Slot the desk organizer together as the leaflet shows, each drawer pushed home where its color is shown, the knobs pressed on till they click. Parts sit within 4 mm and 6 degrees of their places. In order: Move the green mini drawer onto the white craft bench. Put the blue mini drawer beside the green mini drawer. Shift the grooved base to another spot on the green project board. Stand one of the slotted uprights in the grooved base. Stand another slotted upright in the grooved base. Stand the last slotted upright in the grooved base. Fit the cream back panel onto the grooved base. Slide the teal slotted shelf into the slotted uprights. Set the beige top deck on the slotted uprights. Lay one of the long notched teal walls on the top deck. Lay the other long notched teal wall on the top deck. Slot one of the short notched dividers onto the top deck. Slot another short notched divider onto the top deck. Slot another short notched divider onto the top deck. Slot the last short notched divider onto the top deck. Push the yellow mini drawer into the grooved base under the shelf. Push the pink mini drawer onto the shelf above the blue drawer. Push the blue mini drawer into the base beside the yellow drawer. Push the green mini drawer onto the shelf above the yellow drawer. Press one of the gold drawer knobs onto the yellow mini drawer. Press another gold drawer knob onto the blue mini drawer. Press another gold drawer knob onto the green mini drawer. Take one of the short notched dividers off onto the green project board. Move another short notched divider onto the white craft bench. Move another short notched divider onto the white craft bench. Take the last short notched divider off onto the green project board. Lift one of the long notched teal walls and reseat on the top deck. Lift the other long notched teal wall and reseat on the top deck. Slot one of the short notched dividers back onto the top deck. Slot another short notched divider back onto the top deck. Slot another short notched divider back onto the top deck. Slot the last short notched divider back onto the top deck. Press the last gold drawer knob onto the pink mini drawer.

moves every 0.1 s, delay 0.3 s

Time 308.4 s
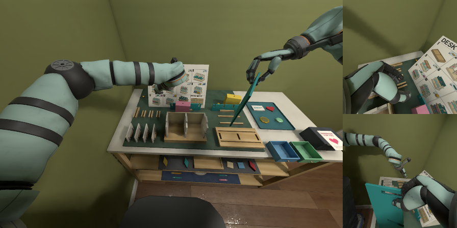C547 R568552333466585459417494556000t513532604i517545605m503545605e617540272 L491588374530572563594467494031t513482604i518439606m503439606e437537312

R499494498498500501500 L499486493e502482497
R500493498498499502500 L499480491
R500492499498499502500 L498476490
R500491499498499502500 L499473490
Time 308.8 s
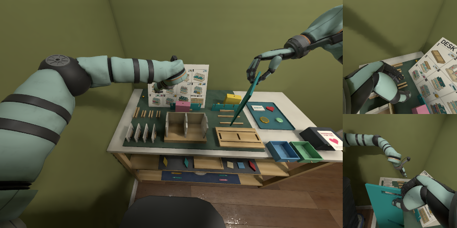C547 R568551333466584458417494556000t513532604i517545605m503545605e617540272 L491585373530572563594467494031t513482604i518439606m503439606e437534311

R500492498498499502500 L499474489
R500493498498499502500 L499474489
R500494499498500502500 L499476489
R500494500498500502500 L498479491
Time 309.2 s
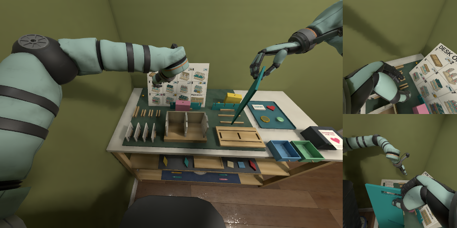C548 R569547333464581454417493555000t513532604i517545605m503545605e616538273 L490574368530572563594467494031t513482604i518439606m503439606e435525309

R500494500498499502500 L499482493
L499487495
R499497498 L498492496
R499497498 L498495497
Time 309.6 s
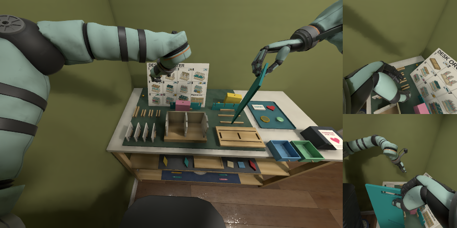C548 R569545333461579452416492554000t513532604i517545605m503545605e615538275 L490565365530572563594467494031t513482604i518439606m503439606e434518306

L498497498
hold
hold
L499499499
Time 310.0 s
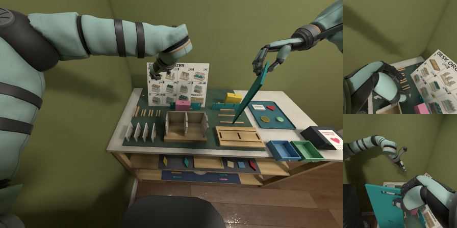C548 R569544333461578451416492554000t513532604i517545605m503545605e615538275 L490562363530572563594467494031t513482604i518439606m503439606e434516305

L501501499500501499500
L506506498499504498500
L513514496498507495500e501508504
L520522494497510492500e502508504
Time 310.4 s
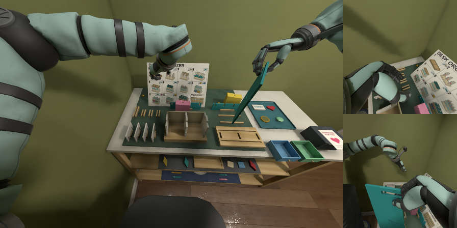C548 R569544333461578451416492554000t513532604i517545605m503545605e615538275 L490562364530572562594466494031t513482604i518439606m503439606e434516305

L528528490495513489500e502512505
L536535484493515484500e501517506
L543538477491516479500e501518506
L548539467488516475500e500521507
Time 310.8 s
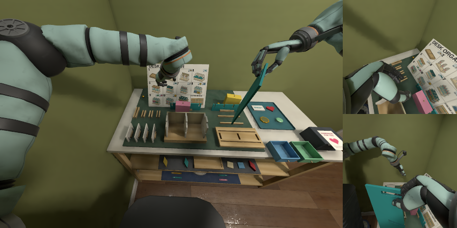C547 R569545333461578451416492554000t513532604i517545605m503545605e615538275 L498571362543571555589458484031t513482604i518439606m503439606e434519307

L550534458485515471500e499521506
L551528450481513467500e499524506
Rt500517493m500495498 L549520445478509465500e499527506
L544510445476506464500e499526505
